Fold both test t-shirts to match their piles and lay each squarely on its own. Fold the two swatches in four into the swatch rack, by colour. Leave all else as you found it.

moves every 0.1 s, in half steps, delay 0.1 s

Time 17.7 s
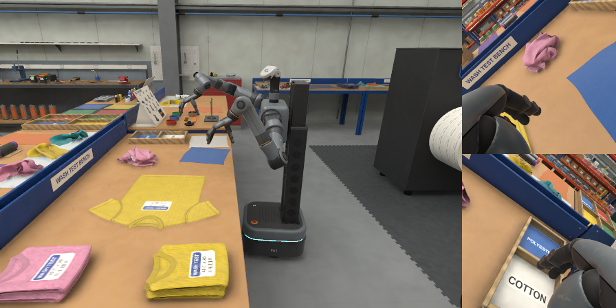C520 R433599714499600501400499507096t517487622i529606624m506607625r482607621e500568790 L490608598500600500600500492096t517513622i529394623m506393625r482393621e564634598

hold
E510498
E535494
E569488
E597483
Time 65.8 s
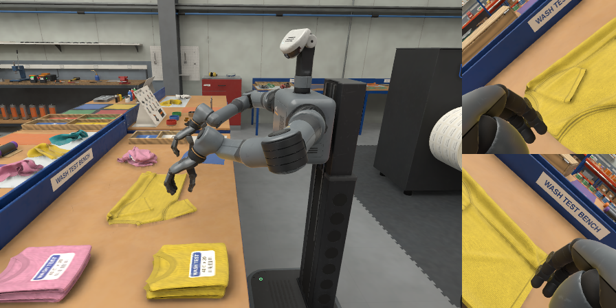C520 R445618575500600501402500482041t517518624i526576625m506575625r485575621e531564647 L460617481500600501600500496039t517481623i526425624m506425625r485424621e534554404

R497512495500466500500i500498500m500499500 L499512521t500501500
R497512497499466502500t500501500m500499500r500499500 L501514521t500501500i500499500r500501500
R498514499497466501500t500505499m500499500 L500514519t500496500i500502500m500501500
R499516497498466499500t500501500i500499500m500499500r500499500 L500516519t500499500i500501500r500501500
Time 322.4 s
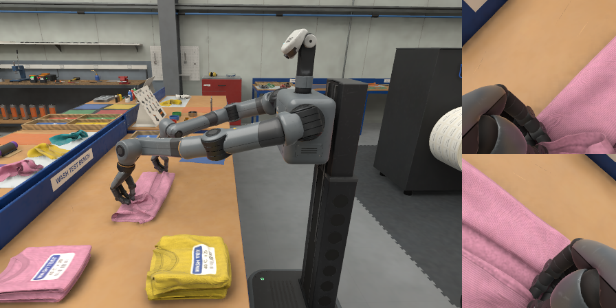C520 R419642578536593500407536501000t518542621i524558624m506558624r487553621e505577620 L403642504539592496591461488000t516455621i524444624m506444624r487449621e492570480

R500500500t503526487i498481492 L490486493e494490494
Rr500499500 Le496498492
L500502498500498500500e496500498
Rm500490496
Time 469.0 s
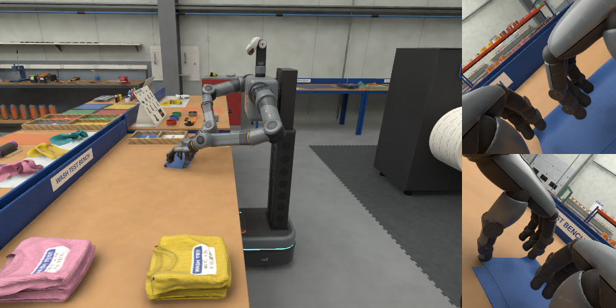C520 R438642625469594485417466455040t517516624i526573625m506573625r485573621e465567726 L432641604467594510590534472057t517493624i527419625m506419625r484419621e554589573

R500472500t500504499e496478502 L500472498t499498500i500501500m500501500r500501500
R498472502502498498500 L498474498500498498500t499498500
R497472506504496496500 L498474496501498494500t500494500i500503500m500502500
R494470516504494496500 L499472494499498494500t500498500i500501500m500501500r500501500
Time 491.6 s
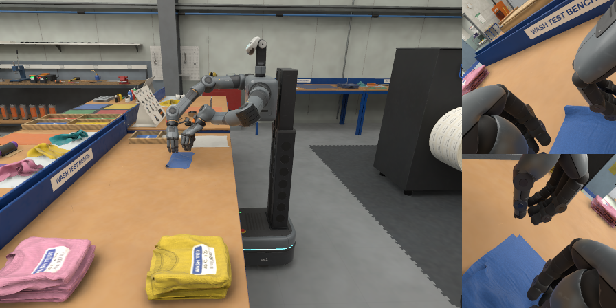C520 R424636636500600496510496401009t517534624i525560625m506559625r486560621e463553727 L445624616492599492571511570011t517467623i525439624m506439624r486439621e522569568

R512506497502506500500t500499500i500501500m500501500r500501500 L508476457500528502500t500503500i500498500m500498500r500498500
R514506497502506500500t500494500i501506500m500506500r499506500 L506478456498528504500t500507500i501493500m500493500r499493500
R512506497502506500500t500499500i500501500m500501500r500502500 L504480458498528504500t500503500i500497500m500497500r500497500
R512506497502504500500t500494500i501506500m500506500r499507500 L504478460500528504500t500506500i501494500m500494500r499494500
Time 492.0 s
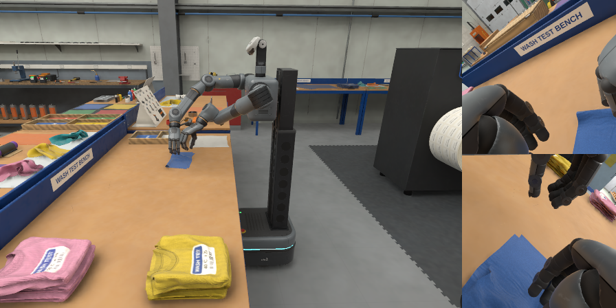C520 R426637635499600497505497400018t517529624i525564625m506564625r486564621e463551727 L446620606489599493584514553023t517473623i525433624m506433624r486433621e535548565

R512508497502506500500t500499500i500501500m500501500r500501500 L504476460500528504500t500503500i500498500m500498500r500498500
R512508497502506500500t500494500i501506500m500506500r500505500 L506478460500530502500t500505500i500496500m500496500r500496500
R512508499502506500500t500499500i500501500m500501500r500500501 L506478460500530502500t500503500
R510508499t500494500i501506500m500506500r499506500 L508478459500528504500t500504500i500496500m500496500r500496500
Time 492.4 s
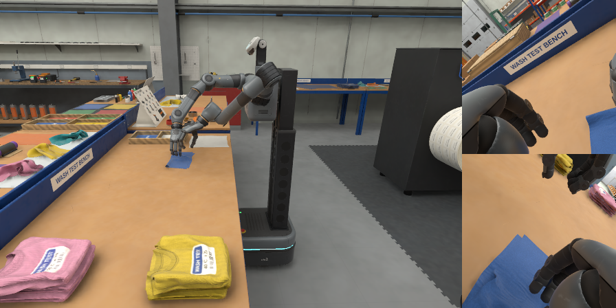C520 R429639634499600499500499400028t517525624i526569625m506569625r485569621e464549726 L447614597485599495594516531033t517478623i526428624m506428624r485428621e545521574

R508508497500506500500t500499500i500501500m500501500r500501500 L508482461500526504500
R508508497t500494500i501506500m500506500r499506500 L505486468500522502500t500503500i500497500m500497500r500497500
R506506499502502500500t500490500i501509500m500510500r499510500 L504492478500516500500
R502502498t500485500i501514500m500515500r499513500 L503496490500508500500
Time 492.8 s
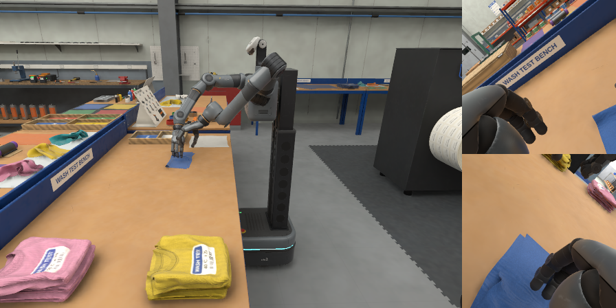C520 R431641634499600499497499400036t517521624i526574625m506574625r485574621e464549726 L448611590482598497597518516040t516481623i526425625m506425624r485425621e549516578

Rt500482500i502516500m500517500r499515500 L500498498
Rt500483500i502516500m500516500r499516500
Rt500489499
hold
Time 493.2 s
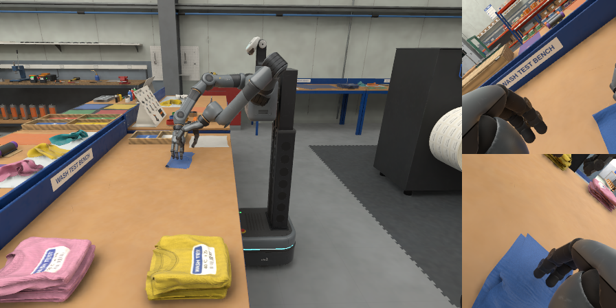C520 R431641634499600500497500400077t516500624i528594625m506594625r483593621e464549725 L449611589482598497597518514041t516482623i526424625m506424624r485424621e550516578

hold
R500504500
R500508500 L500500500
R502512500
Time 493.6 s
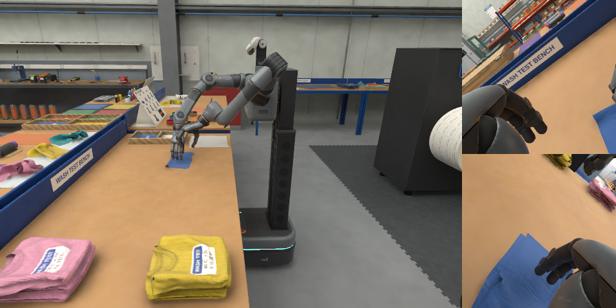C520 R431641634499600500497500400082t516498623i528596625m506597625r483596621e464549725 L449611589482598497597518514041t516482623i526424625m506424624r485424621e550516578

R502514500
R502516498502502500500
R500516498
R500514498
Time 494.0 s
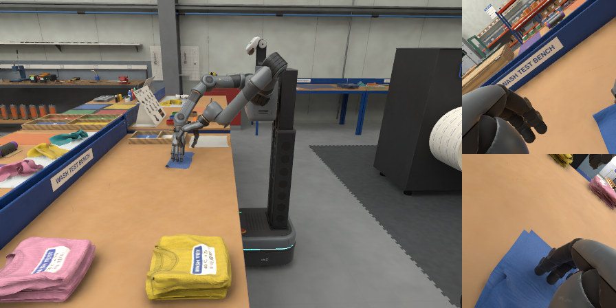C520 R431645633499600501496501400082t516497623i528596625m506597625r483596621e464552724 L448611589482598497597518514041t516482623i526424625m506424624r485424621e550516578

R500510500
hold
Rm500501500
hold
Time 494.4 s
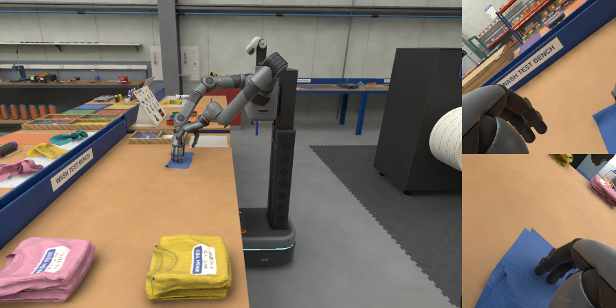C520 R431646633499600500496500400082t516497623i528596625m506596625r483596621e464553724 L449611589482598497597518514041t516482623i526424625m506424624r485424621e550516578

hold
Rt500502500i500501500m500499500r500496500
Rt501508501i500498500m500498500r500495500
Rt501513501i500494500m500496500
Rt500513501i500493501m500495501r500497500
R502506502t500516500i499491501m500493501r500497500
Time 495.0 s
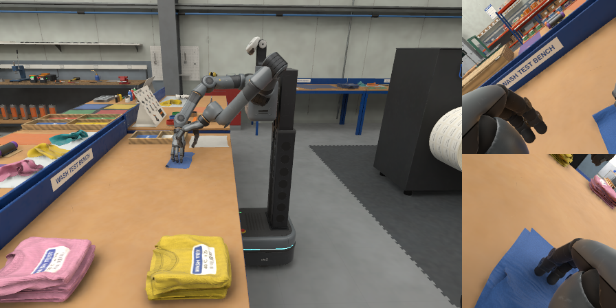C520 R431646633499600500496500400073t517504624i528594625m506595624r483592621e464553724 L449611589482598497597518514041t516482623i526424625m506424624r485424621e550516578

R502506502t500510499i500493500m500494500r500496500
Rt501509499i500492500m500493500r500495500
Rt500503499i500494499m500493500r501493500
Ri500494500m500494500r501493500
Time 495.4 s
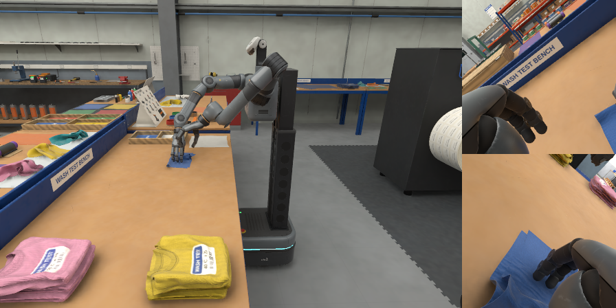C520 R431646633499600500496500400052t517519624i527587625m506588624r484587621e464553724 L449611589482598497597518514041t516482623i526424625m506424624r485424621e550516578

Rt500497500i500497500m500497500r500497500
Rt500491500i500501500m500501500r500502500
Rt500487500i500503499m500504500r499506500
Ri500503499
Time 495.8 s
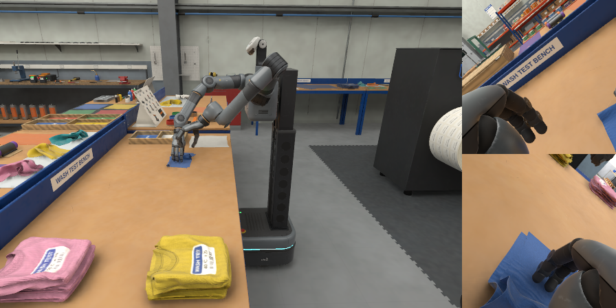C520 R431646633499600500496500400050t517517623i527584625m506584624r484582621e464553724 L449611589482598497597518514041t516482623i526424625m506424624r485424621e550516578

Ri500503500m500504500
Ri500503500
Rm500503501
Rt500502500i500500501m500501501r500497500
Rt500506500i500496500m500499500r501493500
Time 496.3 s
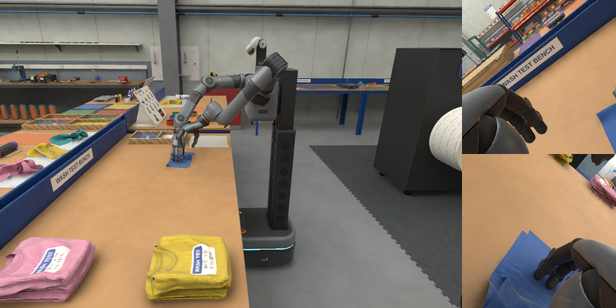C520 R431646633499600500496500400064t517507623i527588625m506587624r484587621e464553724 L449611589482598497597518514041t516482623i526424625m506424624r485424621e550516578

Rt500510500i500494500m500498500
Rt500512500i499493500m500497500
Rt500508500m500497500r500498500
Rt500506500i500494500m500496500r500497500
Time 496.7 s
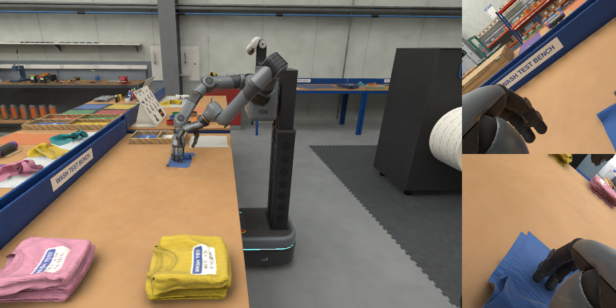C520 R431646633499600500496500400050t517517623i527583625m506585624r484581621e464553724 L449611589482598497597518514041t516482623i526424625m506424624r485424621e550516578

Rt500502500m500496500r500496500
Ri500495500m500496500r500495500
Rr500496500
Rt500501500i500496500m500497500r500497500
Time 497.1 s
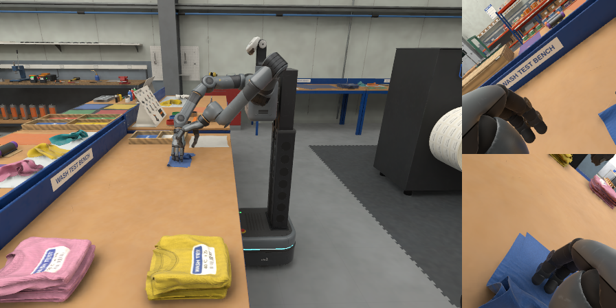C520 R431646633499600500496500400043t517520623i527579625m506580624r485576621e464553724 L449611589482598497597518514041t516482623i526424625m506424624r485424621e550516578

Rr500497500
hold
Rt500499500r500498500
Rm500499500
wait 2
Rt500503500i500496500
Rt500507499i500494499m500498500
Rt501516497i499490499m500495500r500499500
